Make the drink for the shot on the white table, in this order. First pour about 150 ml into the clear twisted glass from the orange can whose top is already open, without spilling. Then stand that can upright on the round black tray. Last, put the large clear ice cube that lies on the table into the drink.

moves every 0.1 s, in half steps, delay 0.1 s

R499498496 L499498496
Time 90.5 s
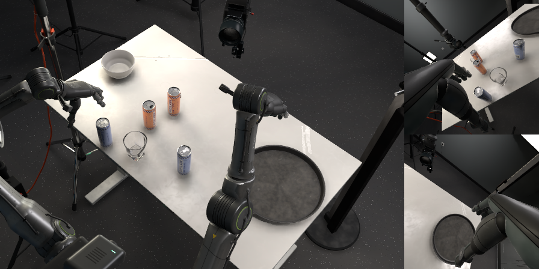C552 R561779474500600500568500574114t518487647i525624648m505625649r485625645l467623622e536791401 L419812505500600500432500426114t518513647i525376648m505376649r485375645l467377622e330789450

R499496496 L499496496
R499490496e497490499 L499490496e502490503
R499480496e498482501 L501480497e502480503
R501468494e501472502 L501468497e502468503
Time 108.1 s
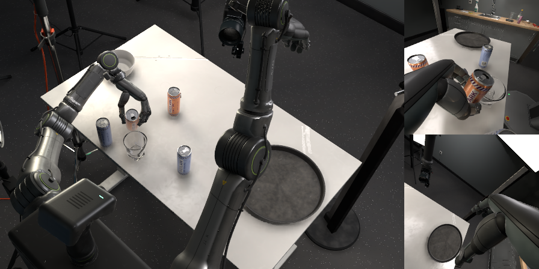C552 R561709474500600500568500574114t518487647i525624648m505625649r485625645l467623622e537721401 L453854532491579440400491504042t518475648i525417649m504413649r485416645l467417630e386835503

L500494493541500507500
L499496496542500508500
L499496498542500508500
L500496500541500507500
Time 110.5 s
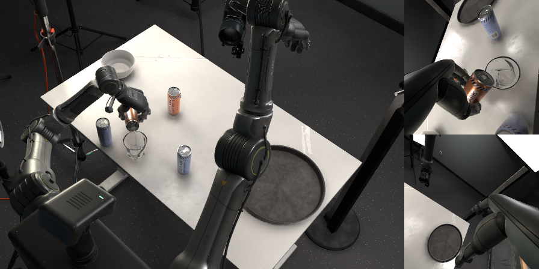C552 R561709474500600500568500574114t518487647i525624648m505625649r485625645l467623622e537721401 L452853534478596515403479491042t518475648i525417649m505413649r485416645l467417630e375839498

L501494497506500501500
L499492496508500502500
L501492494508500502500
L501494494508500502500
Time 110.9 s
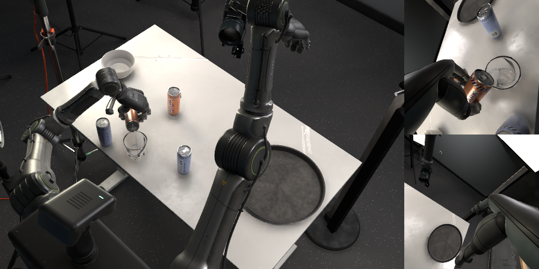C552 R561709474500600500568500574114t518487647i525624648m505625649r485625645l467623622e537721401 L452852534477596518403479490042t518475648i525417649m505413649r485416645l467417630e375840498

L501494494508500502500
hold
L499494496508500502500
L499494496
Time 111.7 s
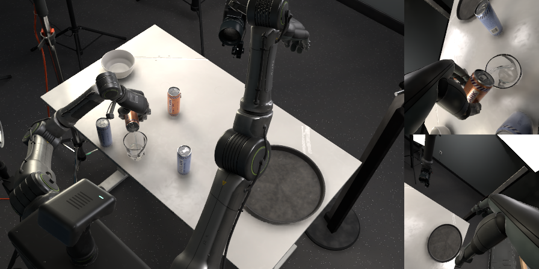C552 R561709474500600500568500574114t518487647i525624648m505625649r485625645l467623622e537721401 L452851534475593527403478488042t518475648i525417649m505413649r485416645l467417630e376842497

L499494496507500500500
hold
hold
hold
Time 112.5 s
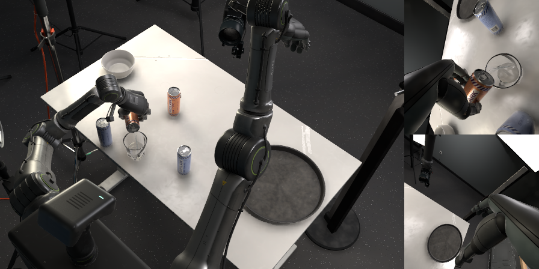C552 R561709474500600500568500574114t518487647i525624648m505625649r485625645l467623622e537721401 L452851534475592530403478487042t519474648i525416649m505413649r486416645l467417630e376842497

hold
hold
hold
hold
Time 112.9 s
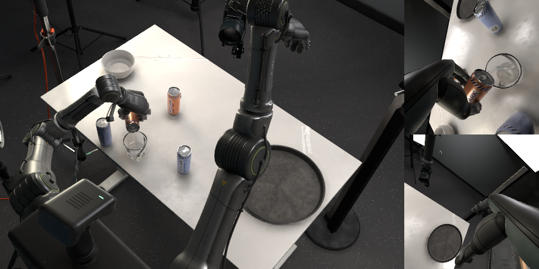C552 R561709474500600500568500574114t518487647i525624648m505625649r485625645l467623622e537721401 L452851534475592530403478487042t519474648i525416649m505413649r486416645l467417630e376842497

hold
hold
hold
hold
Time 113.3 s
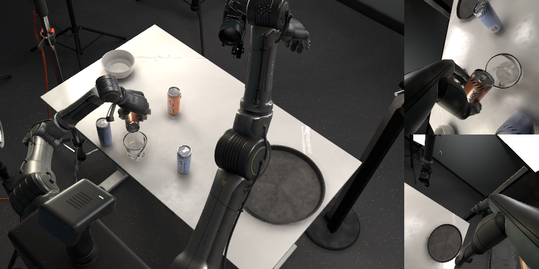C552 R561709474500600500568500574114t518487647i525624648m505625649r485625645l467623622e537721401 L452851534475592530403478487042t519474648i525416649m505413649r486416645l467417630e376842497

hold
hold
Lt499480495
hold
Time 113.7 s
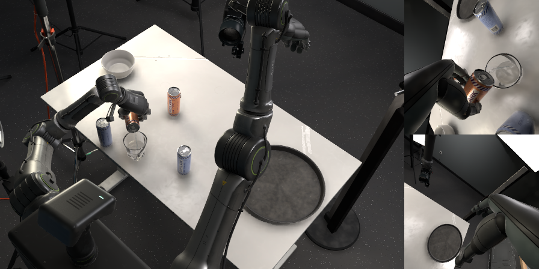C552 R561709474500600500568500574114t518487647i525624648m505625649r485625645l467623622e537721401 L452851534475592530403478487042t519474648i525416649m505413649r486416645l467417630e376842497

hold
hold
hold
hold
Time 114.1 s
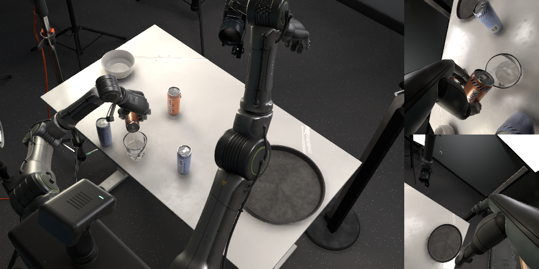C552 R561709474500600500568500574114t518487647i525624648m505625649r485625645l467623622e537721401 L452851534475592530403478487042t518474648i525416649m505413649r486416645l467417630e376842497

hold
hold
hold
hold
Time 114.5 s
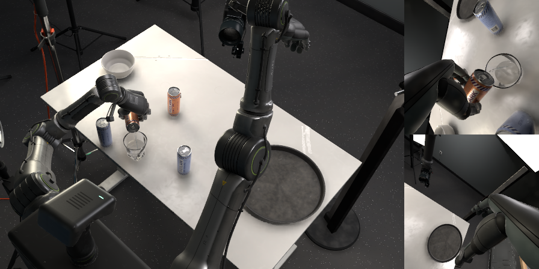C552 R561709474500600500568500574114t518487647i525624648m505625649r485625645l467623622e537721401 L452851534475592530403478487042t518474648i525416649m505413649r486416645l467417630e376842497

hold
hold
hold
hold
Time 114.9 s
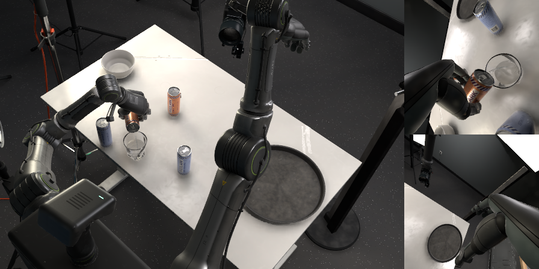C552 R561709474500600500568500574114t518487647i525624648m505625649r485625645l467623622e537721401 L452851534475592530403478487042t518474648i525416649m505413649r486416645l467417630e376842497

hold
hold
hold
hold
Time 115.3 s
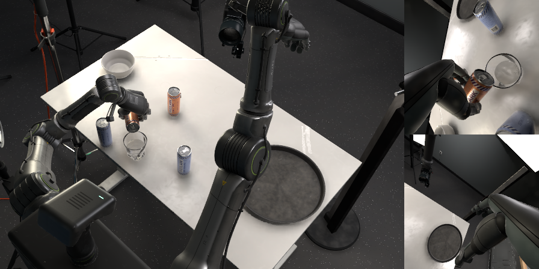C552 R561709474500600500568500574114t518487647i525624648m505625649r485625645l467623622e537721401 L452851534475592530403478487042t518474648i525416649m505413649r486416645l467417630e376842497

hold
hold
hold
hold
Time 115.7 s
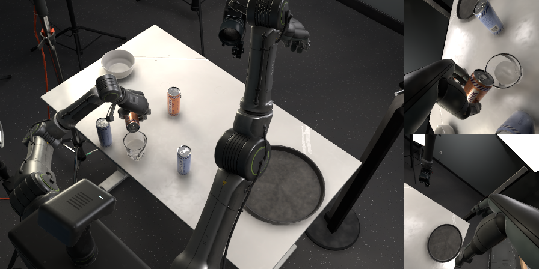C552 R561709474500600500568500574114t518487647i525624648m505625649r485625645l467623622e537721401 L452851534475592530403478487042t518474648i525416649m505413649r486416645l467417630e376842497

hold
hold
hold
hold
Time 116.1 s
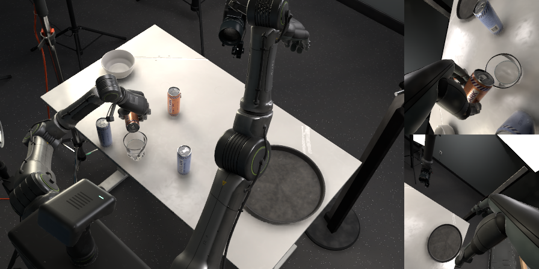C552 R561709474500600500568500574114t518487647i525624648m505625649r485625645l467623622e537721401 L452851534475592530403478487042t518474648i525416649m505413649r486416645l467417630e376842497

hold
L501496494503500501500
L501494494506500501500
L501494494507500503500
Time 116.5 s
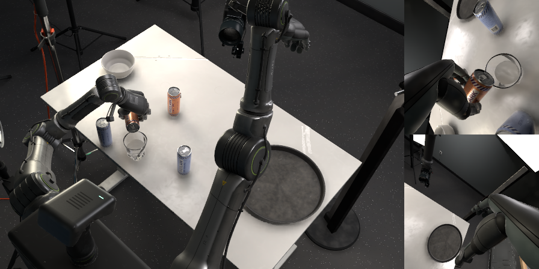C552 R561709474500600500568500574114t518487647i525624648m505625649r485625645l467623622e537721401 L452851534475592531403478487042t518474648i525416649m505413649r486416645l467417630e376842497

L501494494507502503500
L501494494507502503500
L499494496508500502500
L499494496
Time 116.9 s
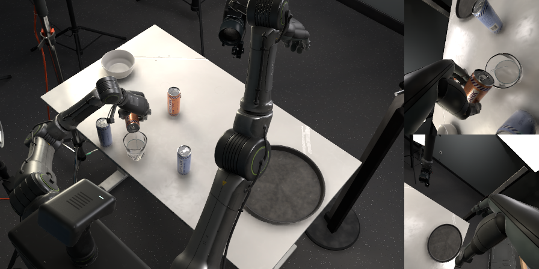C552 R561709474500600500568500574114t518487647i525624648m505625649r485625645l467623622e537721401 L453851534474590534403477487042t518474648i525416649m505413649r486416645l467417630e377844496

L499494496507500500500
L501494494507500503500
L501494494508500502500
L501494494508500502500
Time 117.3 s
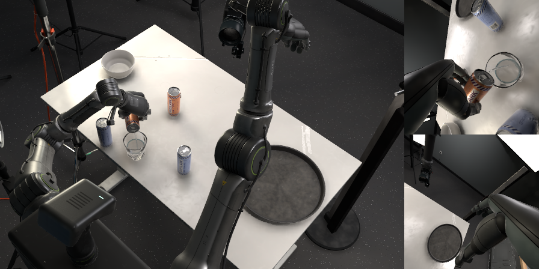C552 R561709474500600500568500574114t518487647i525624648m505625649r485625645l467623622e537721401 L452850534474589538404478486042t518474648i525416649m505413649r486416645l467417630e377844496

L501494494
hold
L499496496503500501500
hold
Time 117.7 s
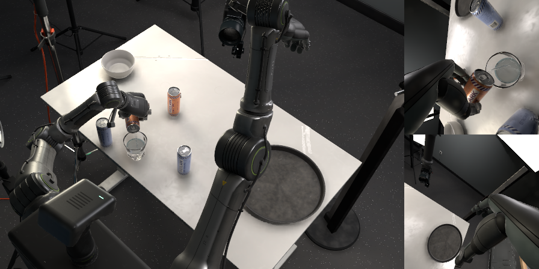C552 R561709474500600500568500574114t518487647i525624648m505625649r485625645l467623622e537721401 L453850534473587541404477485042t518474648i525416649m505413649r486416645l467417630e378846495

hold
hold
hold
hold
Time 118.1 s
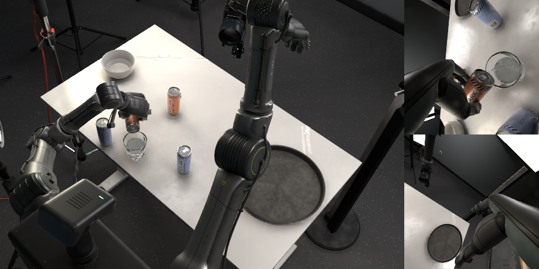C552 R561709474500600500568500574114t518487647i525624648m505625649r485625645l467623622e537721401 L453850534473587541404477485042t518474648i525416649m505413649r486416645l467417630e378846495

hold
hold
hold
L501496497
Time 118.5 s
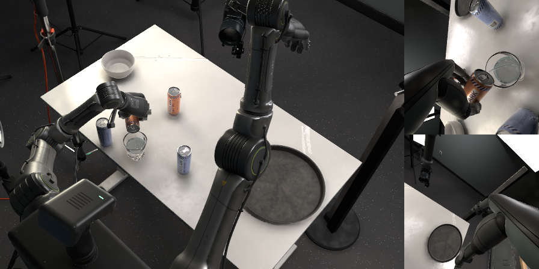C552 R561709474500600500568500574114t518487647i525624648m505625649r485625645l467623622e537721401 L453850534473587541404477485042t518474648i525416649m505413649r486416645l467417630e378846495

hold
hold
hold
hold
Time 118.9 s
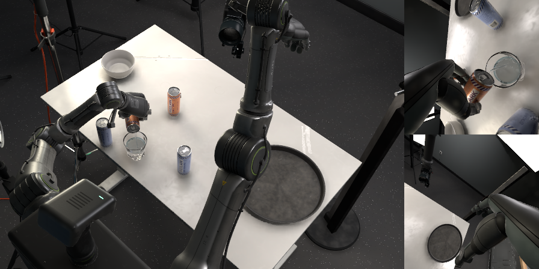C552 R561709474500600500568500574114t518487647i525624648m505625649r485625645l467623622e537721401 L453850534473587541404477485042t518474648i525416649m505413649r486416645l467417630e378846495

hold
hold
hold
hold
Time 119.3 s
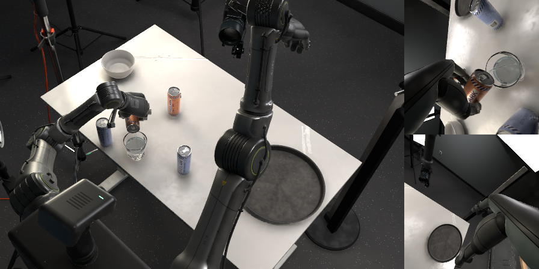C552 R561709474500600500568500574114t518487647i525624648m505625649r485625645l467623622e537721401 L453850534473587541404477485042t518474648i525416649m505413649r486416645l467417630e378846495

hold
hold
hold
hold
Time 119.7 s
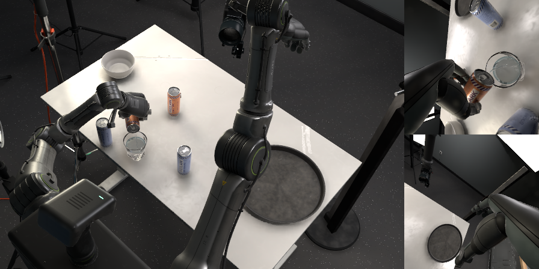C552 R561709474500600500568500574114t518487647i525624648m505625649r485625645l467623622e537721401 L453850534473587541404477485042t518474648i525416649m505413649r486416645l467417630e378846495

hold
hold
hold
hold
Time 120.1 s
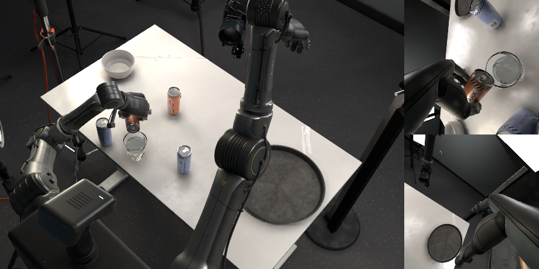C552 R561709474500600500568500574114t518487647i525624648m505625649r485625645l467623622e537721401 L453850534473587541404477485042t518474648i525416649m505413649r486416645l467417630e378846495

L499498498494500499500
L500502500487500499500
L498504504476500497500
L499508506467500493500
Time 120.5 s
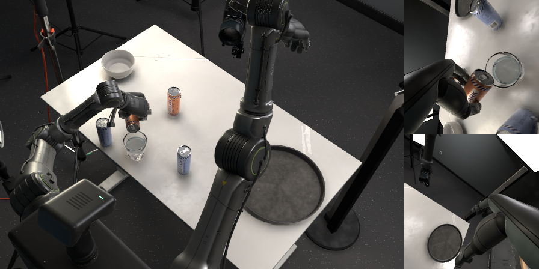C552 R561709474500600500568500574114t518487647i525624648m505625649r485625645l467623622e537721401 L453850534473588539404477485042t518474648i525416649m505413649r486416645l467417630e378845496

L497508507458500492500
L497508507456500491500
L499508506453500491500
L499506503453498491500
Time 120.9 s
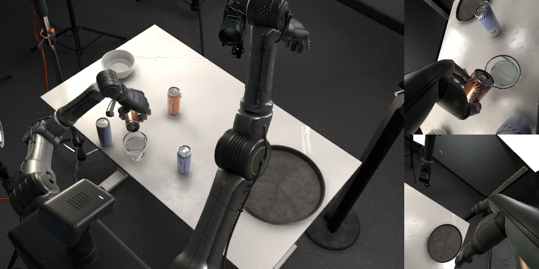C552 R561709474500600500568500574114t518487647i525624648m505625649r485625645l467623622e537721401 L452852534476595519403478491042t518474648i525416649m505413649r486416645l467417630e376840498

L502502503453498491500
L506496506453498491500
L516484513453496488500
L526474517453494488500
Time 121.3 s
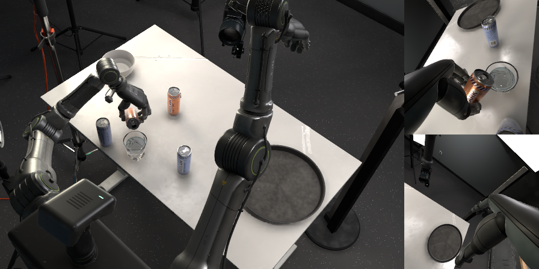C552 R561709474500600500568500574114t518487647i525624648m505625649r485625645l467623622e537721401 L453853534481598491402481496042t518474648i525416649m505413649r486416645l467417630e377836501

L538464518455490487500
L548460514455490487500
L554456509456490488500
L564452505456490488500
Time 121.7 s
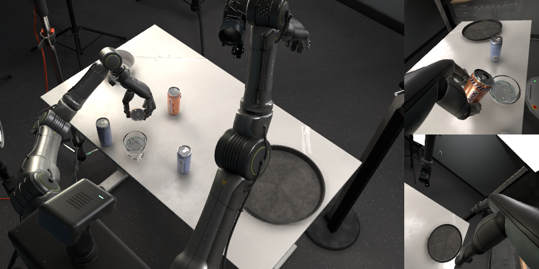C552 R561709474500600500568500574114t518487647i525624648m505625649r485625645l467623622e537721401 L459849536490593464401487496042t518474648i525416649m505413649r485416645l467417630e386833504

L574446503456488488500
L586440503456488488500
L598434499458486487500
L609432494461486488500
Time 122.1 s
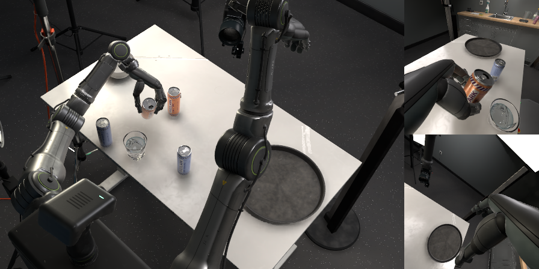C552 R561709474500600500568500574114t518487647i525624648m505625649r485625645l467623622e537721401 L471840537498580440401492492042t518474648i525416649m505413649r485416645l467417630e399828507

L618434489466484489500
L625440481473484492500
L626448473477484494500
L628456465481484493500
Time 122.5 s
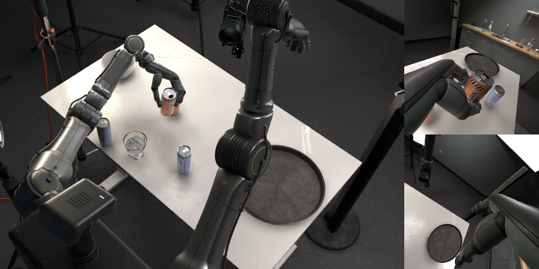C552 R561709474500600500568500574114t518487647i525624648m505625649r485625645l467623622e537721401 L491829535509565425401496485042t518474648i525416649m505413649r485416645l467417630e415823509

L628466457484484494500
L626472451489484495500
L627478446492482496500
L627480441495480496500
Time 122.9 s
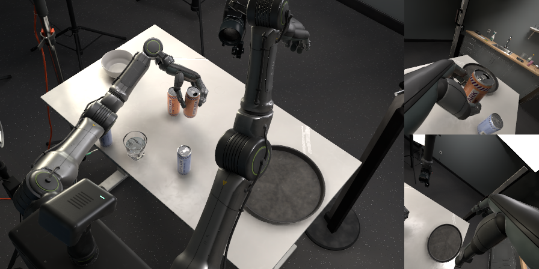C552 R561709474500600500568500574114t518487647i525624648m505625649r485625645l467623622e536721401 L513822529517557419403497477042t518474648i525416649m505413649r485416645l467417630e429823506

L626484437496480498500t499480496i500512497m499505499r500503499
L624486434498480497500
L622490430499480498500
L621492429500478500500
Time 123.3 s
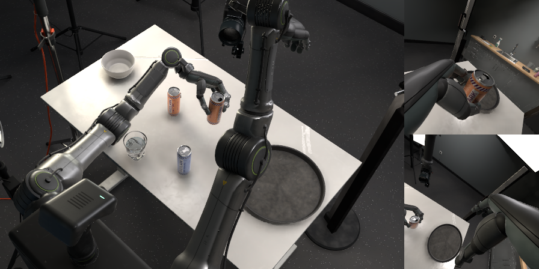C552 R561709474500600500568500574114t518487647i525624648m505625649r485625645l467623622e536721401 L534820520526554420406497467042t517475648i525417649m504413649r485415645l467417630e440826501

L620494424502478499500
L619496423502476499500
L616500418503476501500t501480496
L613506414503474501500
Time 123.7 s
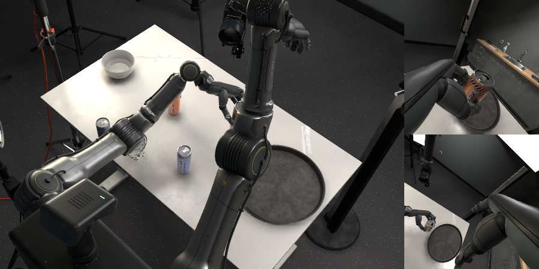C552 R561709474500600500568500574114t518487647i525624648m505625649r485625645l467623622e536721401 L555819508536554423410497456042t517475648i525417649m504413649r485415645l467417630e453831492

L610514409504472499500
L606522407504470499500
L599536407504470499500
L593550409504470499500
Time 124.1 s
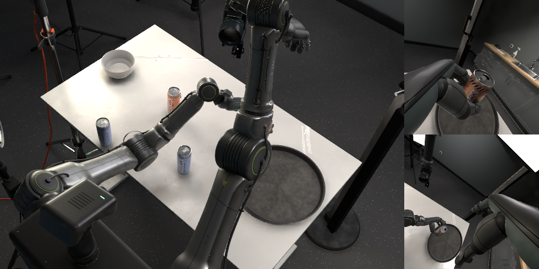C552 R561709474500600500568500574114t518487647i525624648m505625649r485625645l467623622e536721401 L575821495547555430418498443042t517475648i525417649m504413649r485415645l467417630e465837479

L581574419503470498500
L570594432501470494500
L553616450498472494500t502480496
L540626466497476492500
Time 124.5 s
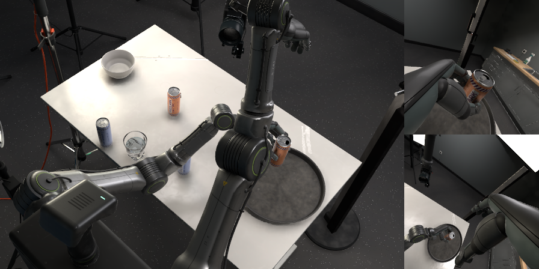C552 R561709473500600500568500574114t518487647i525624648m505625649r485625645l467623622e536721401 L590832481558555440429499430042t517475648i525417649m504413649r485415645l467417630e474846461

L522624486498480494500
L506614498498486494500
L496594505498490497500
L494574506
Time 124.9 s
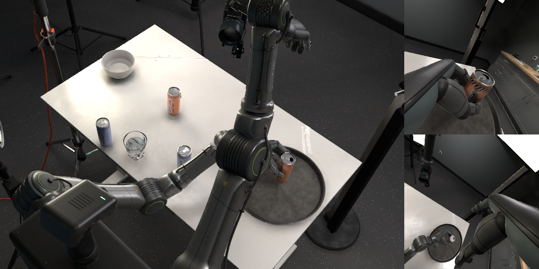C552 R562709473500600500568500574114t518487647i525624648m505625649r485625645l467623622e536721401 L596852478567552446437500422042t518475648i525417649m504413649r485416644l467417630e473857448

L497552502
L497534499
L496520498
L496510498
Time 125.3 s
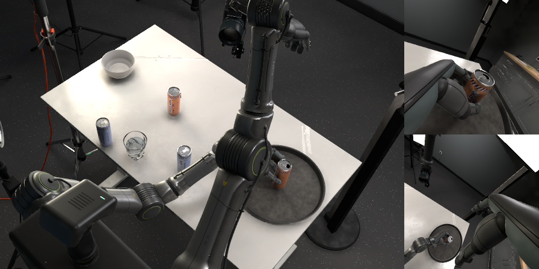C552 R561709473500600500568500574114t518487647i525624648m505625649r485625645l467623622e536721401 L596863479568551447439500421042t518475648i525417649m504413649r485416644l467417630e470860446

hold
L499500498
hold
hold
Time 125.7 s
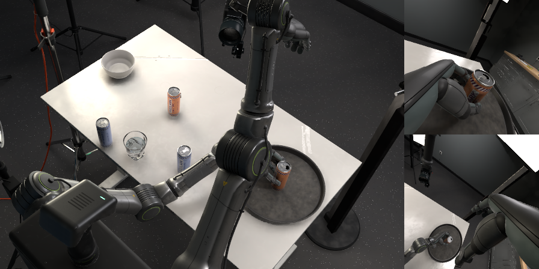C552 R561709473500600500568500574114t518487647i525624648m505625649r485625645l467623622e536721401 L596865479568551448439500421042t518475648i525417649m504413649r485416644l467417630e470860445

hold
hold
L497498499
hold
